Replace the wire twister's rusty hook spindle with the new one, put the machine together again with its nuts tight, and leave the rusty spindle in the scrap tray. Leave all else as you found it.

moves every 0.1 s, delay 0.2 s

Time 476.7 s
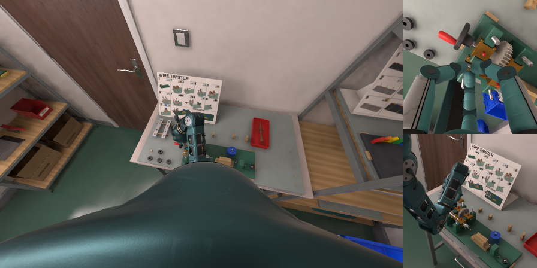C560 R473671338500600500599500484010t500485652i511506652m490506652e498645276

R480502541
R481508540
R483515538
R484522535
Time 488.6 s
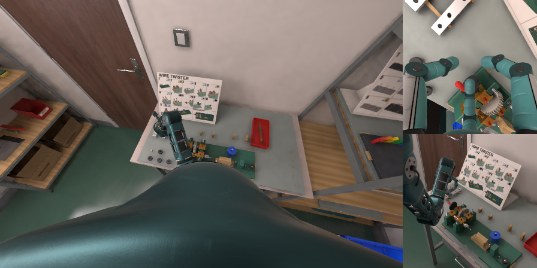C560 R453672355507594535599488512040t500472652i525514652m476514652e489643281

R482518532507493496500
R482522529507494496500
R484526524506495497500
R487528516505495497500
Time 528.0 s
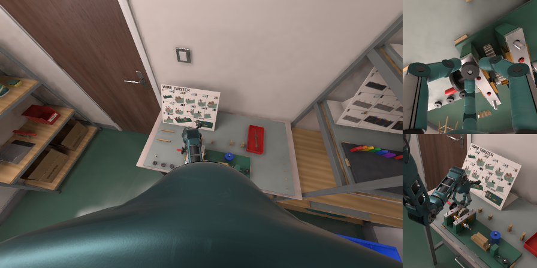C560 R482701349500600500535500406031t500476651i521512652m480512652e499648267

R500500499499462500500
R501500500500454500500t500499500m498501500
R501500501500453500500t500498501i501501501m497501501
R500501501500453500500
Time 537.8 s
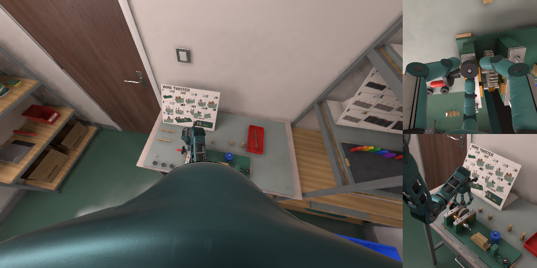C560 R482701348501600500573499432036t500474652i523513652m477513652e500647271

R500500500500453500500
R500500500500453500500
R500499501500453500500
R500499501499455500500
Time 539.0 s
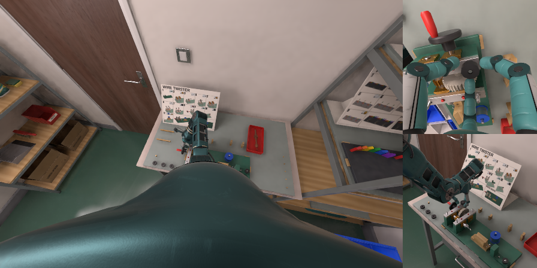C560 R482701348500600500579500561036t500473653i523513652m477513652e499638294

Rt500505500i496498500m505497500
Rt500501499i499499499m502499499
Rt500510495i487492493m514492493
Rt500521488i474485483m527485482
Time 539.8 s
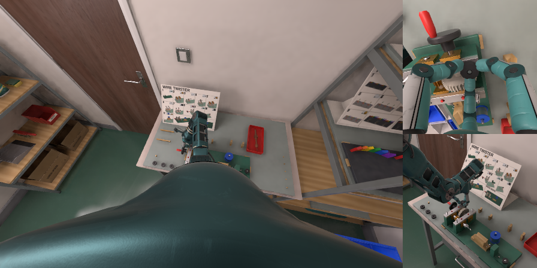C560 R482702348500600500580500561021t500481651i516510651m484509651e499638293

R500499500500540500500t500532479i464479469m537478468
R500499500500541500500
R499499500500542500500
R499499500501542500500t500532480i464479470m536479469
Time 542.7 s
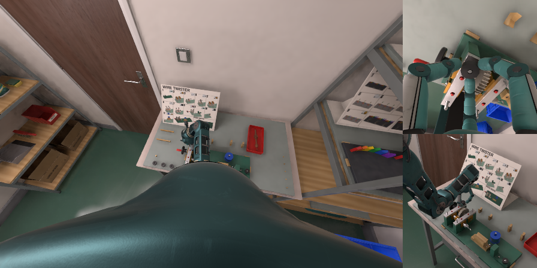C560 R482701348500600500599500487031t500476651i521512651m479512651e501645278

R500500501499455500500m499501501
R500500500499468500500t500498500
R500500500499482500500
R500500500500492500500t500499500
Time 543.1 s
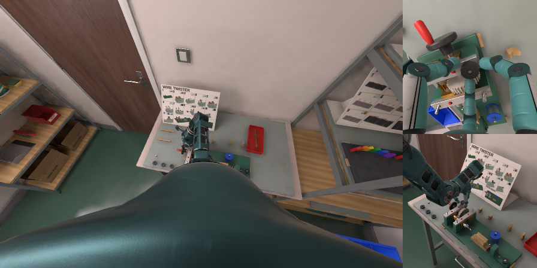C560 R482701348500600500585500552035t500474652i522513652m477513652e500639291

R500499500i501501500
hold
Rt500502500i498499500m503498500
Rt500504500i496498500m505497500
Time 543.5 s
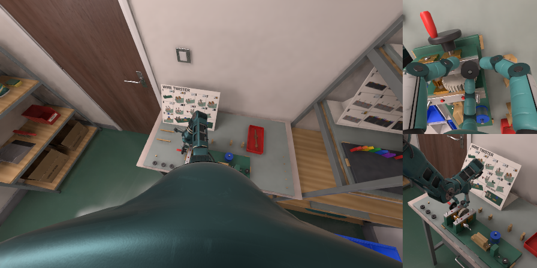C560 R482701348499600500579500561037t500473652i523513652m477513653e499637294

Rt500504500
Rt500504500i496498500m505497499
Rt500504500i496498500
Rt500499500i499500500m502499499
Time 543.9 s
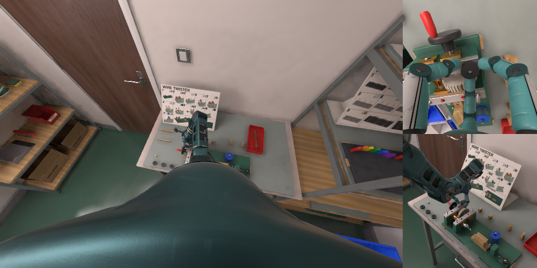C560 R482701348500600500579500561029t500477652i520512652m481511653e499638293

Rt500513494i483490491m518490490
Rt500525486i469482478m532482477
R500500500500503500500t500531481i463478469m538478468
R500499500500517499500t500529482
R500499499500533499500i465480471m537479469
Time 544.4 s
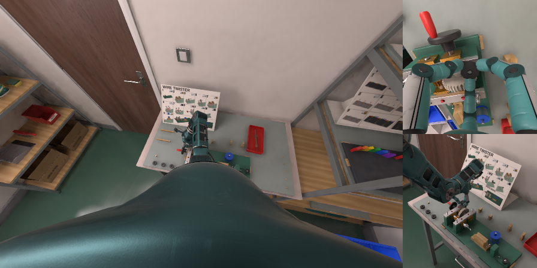C560 R482702348500600500580500561022t500480651i517510651m483510652e499638293

R501499499500541500500t500527483i466480472
R501498499500541501500i465480471
R500499499500541501500t500528483m538478468
R500499499501542500500t500528482i464480470m538478467
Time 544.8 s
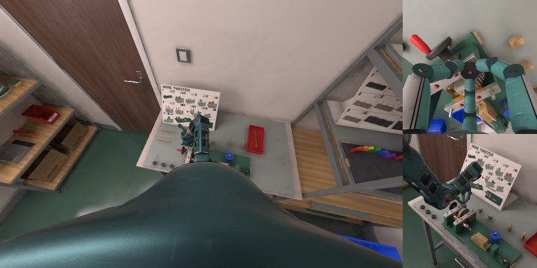C560 R482702348501600500599500517021t500481651i516509651m483510652e500641287

R500499499501542500500
R500499499501542500500
R500499499500542500500
R500498499500542500500t500529482i464480469m539478466
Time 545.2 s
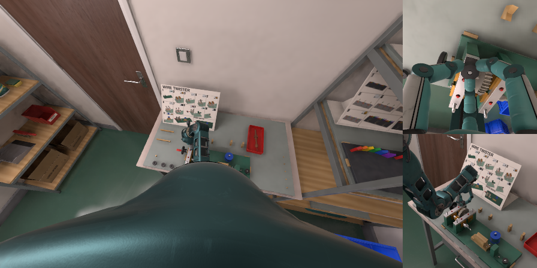C560 R482702349500600500590500457021t500481650i516509651m483510651e501645276

R500499499501542500500
R500499499501539500500
R500498499501524500500
hold
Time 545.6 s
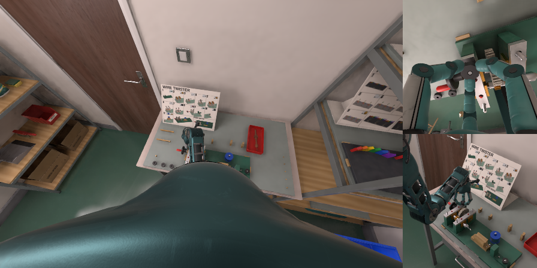C560 R482702349499600499548500412021t500481650i516509651m483510651e499647268

hold
R500498499500500499500i463480469
hold
Ri463480469
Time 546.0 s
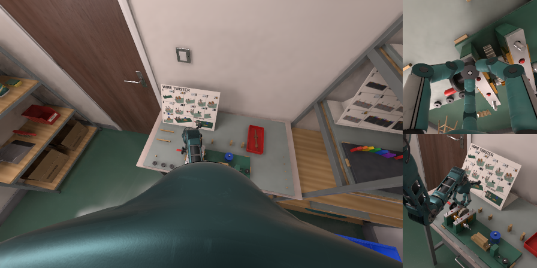C560 R482702348499600500535500406021t500481650i516509651m483510652e499648267

Rt500522488i470484479m532482477
Rt500508496i489494494m512493494
Rt500499500i500500501m500500501
Rt500499500i501500500m499500500
Rt500499500i501500500m499501500
Rt500499499i501501499m499501499
Rt500498499i502501499m498501499
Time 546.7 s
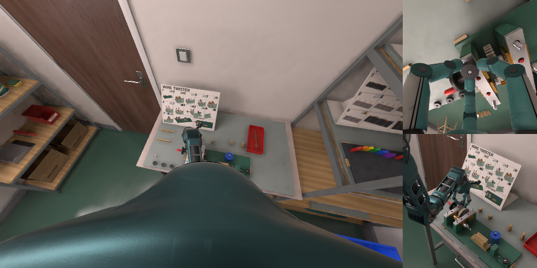C560 R482701349500600500535500406026t500479651i518511652m482511653e499648267

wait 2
Rt500499501i502501500m498501500
R500500500500497500500t500498502i502501501m497501501
R500501500500481500500t500497502i502501501
R500501500500463500500i502501501
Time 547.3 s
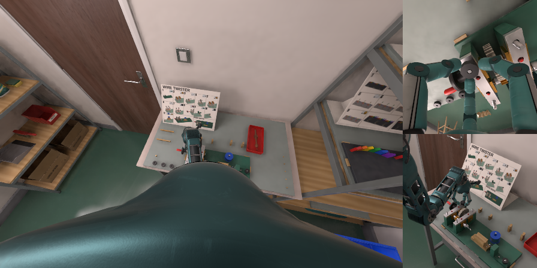C560 R482701349500600500536500407032t500476651i521512651m479512652e499648267

R500500501500454500500
R500499501500452500500
R501500501500452501500
R501500501500453501500
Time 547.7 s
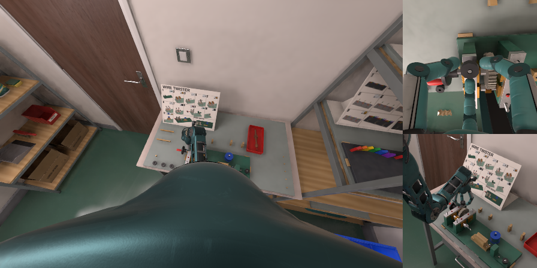C560 R482702349501600500579499439036t500474652i523513652m477513652e500647271

R500500501500453500500
R500500500500453500500
R500500500499452500500
R500499501499455500500
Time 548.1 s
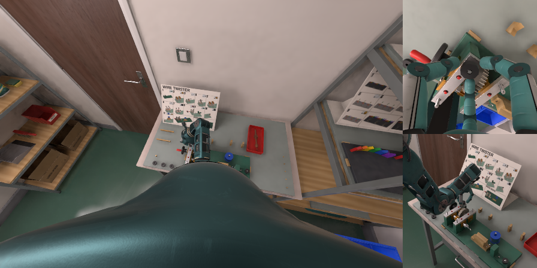C560 R482702348500600501600500505036t500474652i523513652m477513653e501643281

R499499501500468500500
R500500500500482500500
R500501499499492500500
hold
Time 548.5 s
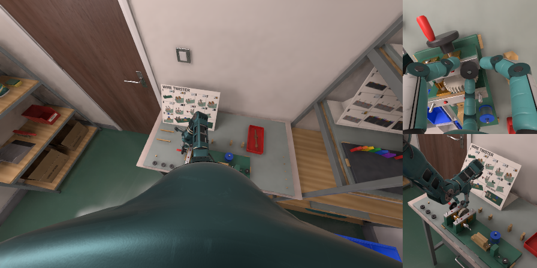C560 R482702348500600501582500558036t500474652i523513652m477513653e500638292

hold
Rt500503500i498499500m503499500
Rt500505500i496498500m504497500
hold
Rt500505500i496498500m505497500
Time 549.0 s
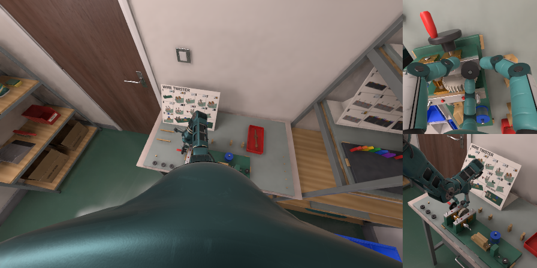C560 R482702348500600500579501561036t500474652i523513652m477513653e499637294

Rt500501500i498499500m501499500
Rt500510496i487493494m514492493
Rt500517491i479488487m523487486
Rt500521488i475486483m526485482
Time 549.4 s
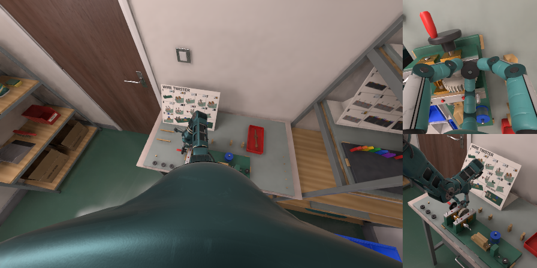C560 R482702348500600500579500561027t500479653i519511652m481511653e499637294

R500499501500503500500t500518490i477487485m524486484
R500499501501517500500m523487485
R500498501501533499500t500520489i474485483m526485482
R500498501500540500500t500524486i470483478m530482477
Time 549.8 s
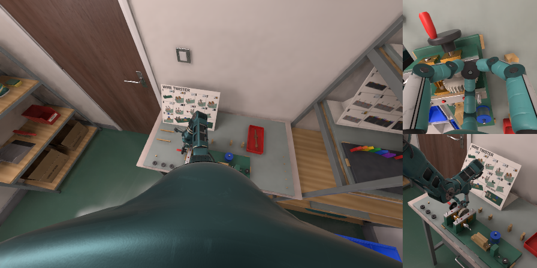C560 R482702348500600499582500557022t500481651i517510651m483510651e499637293

R500498501500541500500t500520489i475485483m526485482
R500498501501541500500m526485483
R501499501501542500500t500521488i473484481m527484481
R501499500501542500500
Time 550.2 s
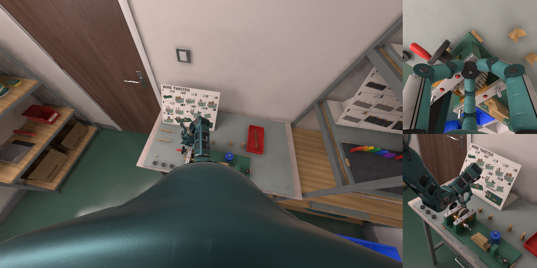C560 R482702348500600499600500502022t500481651i517510651m483510651e501642284

R501498500501541500500t500524486i470482478m531482477
R501498500500541500500t500527483i466481473m534481473
R502499500500541500500t500528482i465480471m535480471
R502499500501541500500t500525485i468481475m532482475
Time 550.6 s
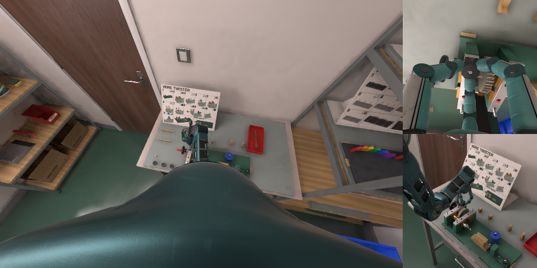C560 R482702348500600500582500443022t500481651i517510651m484510651e501646274

R501498500501539499500t500520489i473485482m527485482
R501498500500524499500t500507497i490494495m510494495
R501498500500509500500t500499500i500500501m499500500
Rt500499500i501500500
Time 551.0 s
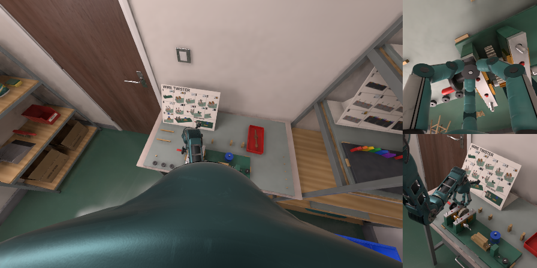C560 R482702349500600500538500408022t500482651i517510651m483510651e499648267

Rt500498500i501501500m499500500
R501500499i501501499m499500499
Rt500497499i502501499m499501499
hold
Rt500499500
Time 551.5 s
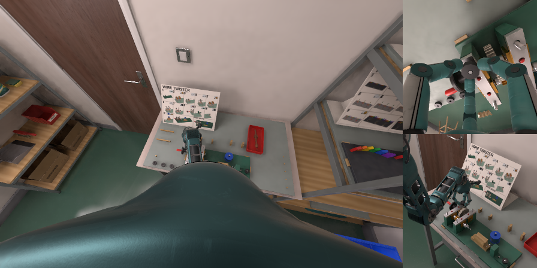C560 R482701349500600500535500406028t500479651i519511652m480511652e499648267

hold
R500500499500496500500
R500500499500480500500
R500501500500463500500m499500500
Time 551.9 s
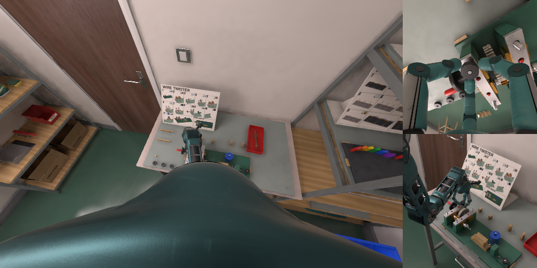C560 R482701349500600500535500406031t500477651i521512651m479512651e499648267

R500500501500454500500t500499500
R500499501500452500500
R500500501500452500500t500498501i501501501m499501501
R500500500500453500500
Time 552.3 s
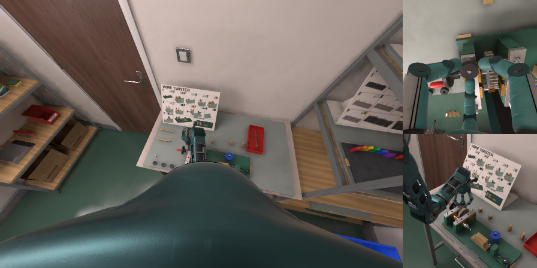C560 R482702349500600500573500432031t500477651i521512651m479512651e500647271

R500499500499453500500t500498501i502501501m498501501
R500499501499453500500
R500500501499453500500t500499500
R500500501500455500500t500499500
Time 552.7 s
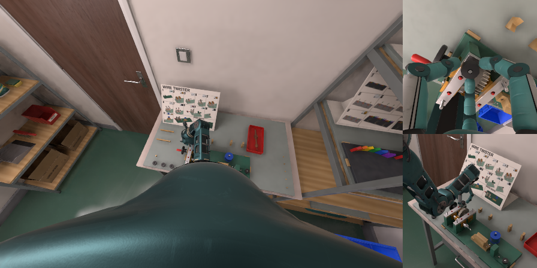C560 R482702348501600500600499497034t500475652i522513652m478513652e501643281

R500499500500468501500
R499500500499482500500
R499500499499492500500
hold
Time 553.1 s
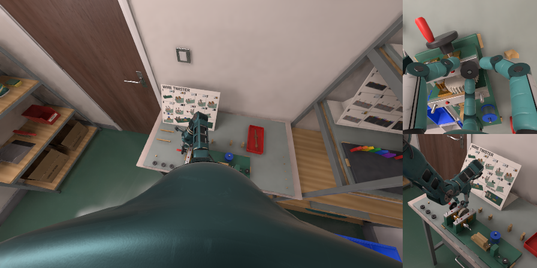C560 R482701348500600501583500555036t500473652i523513652m477513652e500638292

R501500500
Rt500502500i498499500m502499500
Rt500504500i496498500m504498500
Rt500504500
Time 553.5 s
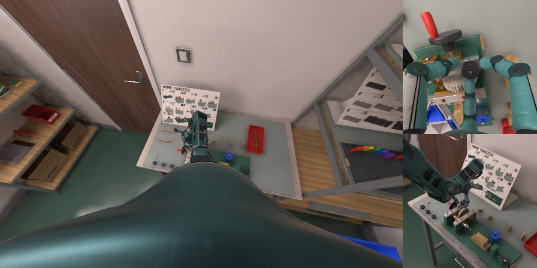C560 R482701348499600500579501561036t500473652i523513652m477513652e499637294

Rt500504500i496498500m504498500
Rt500504500i496498500m504498500
Rt500503499i495497498m505497498
Rt500513494i482490490m518490490
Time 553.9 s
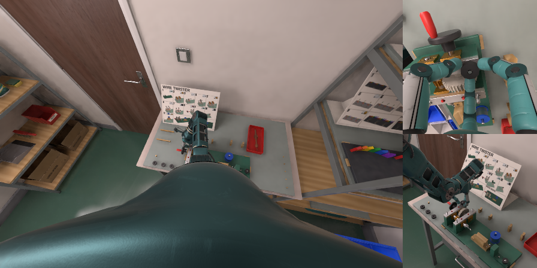C560 R482702348500600500579500561027t500478652i519511652m481511653e499637294

Rt500522488i472484480m529483480
R499500500500503500500t500523487i471483479m530483479
R499499500500517500500t500523486i470483478m530483478
R499499500500532500500t500526484i468482476m532481475
R500499500501540500500t500525485i469482477
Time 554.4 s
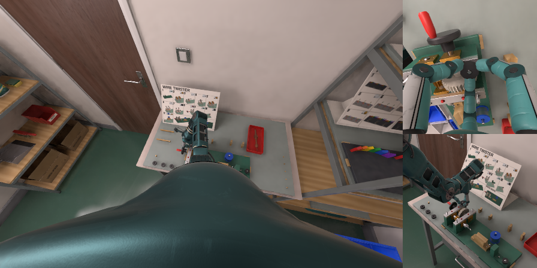C560 R482702348500600500580500559022t500480651i517510651m483510651e499637293

R500499499501542500500t500528483i466480473m534480472
R499499500500542500500i467481473
R499499500500541500500t500529482i466480472m535480471
R499499500501541500500t500530480i464479469m537479468
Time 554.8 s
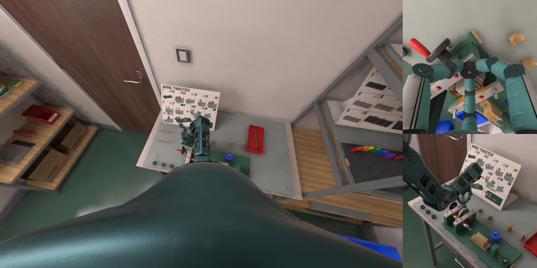C560 R482702349500600500600500509021t500481651i516509651m484509651e501642284

R499499500501542500500
R500499500501542500500
R500498500500541499500
R500498500500541499500t500531480i463478468m537478467
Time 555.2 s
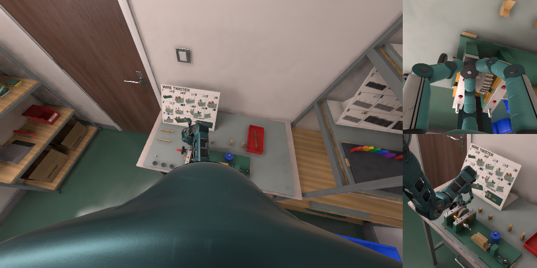C560 R482702349500600499586500449021t500481651i516509651m484509651e500646274

R500498501501539500500t500532479m538478466
R500498501501524500500i463478467
R500498501501509500500
hold
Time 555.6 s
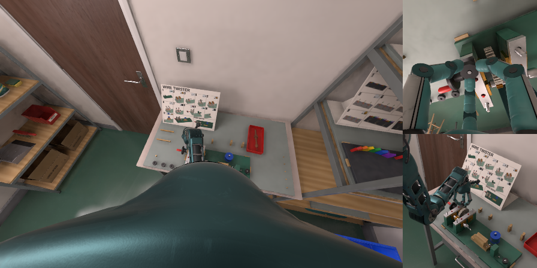C560 R482702348500600499542500409021t500481651i516509651m484509651e499648267

hold
Rt500525485i470482478m530482477
Rt500509496i489493494m512493494
Rt500499500i500500501m500500501
Rt500499500i501500500m499500500
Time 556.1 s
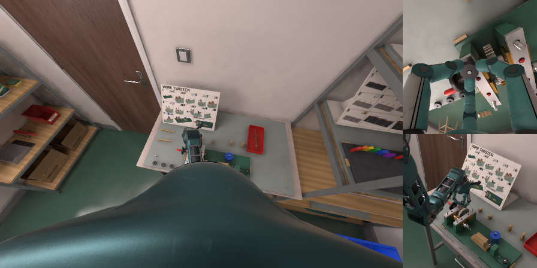C560 R482702349499600500535500406021t500481651i516509651m484509651e499648267

R500499501t500498499i501500499m499500499
Rt500498500i501500499m499500499
Rt500498500i501501499m499501499
Rt500499500
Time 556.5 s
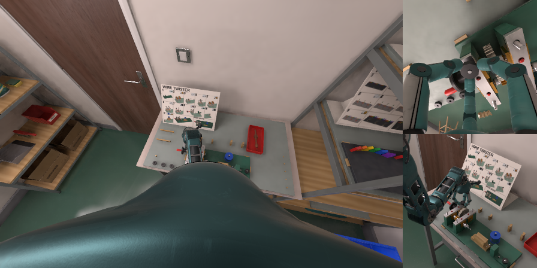C560 R482701349499600501535501406027t500478651i519511651m481511652e499648267

R500500500500496499500m500500499
R500501499499480499500
R500501499499463500500
R500500500500454501500
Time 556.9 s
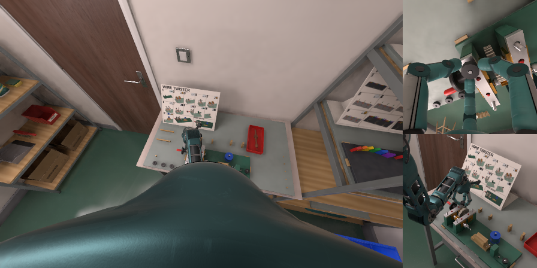C560 R482701349500600500540500408030t500477651i520512651m480512651e499648267

R500500500500452500500t500499501i501501501m498501501
R500500500500452500500t500498501i502501501
R501500500500453500500t500497501i503502501m497502501
R501500501500453500500
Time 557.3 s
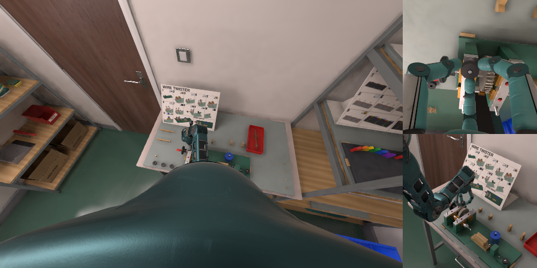C560 R482702348501600500589500454031t500476651i520512651m479512651e500646273

R500500501499453500500t500498501
R500500501499452500500
R500500500499455500500
R500500500499468500500
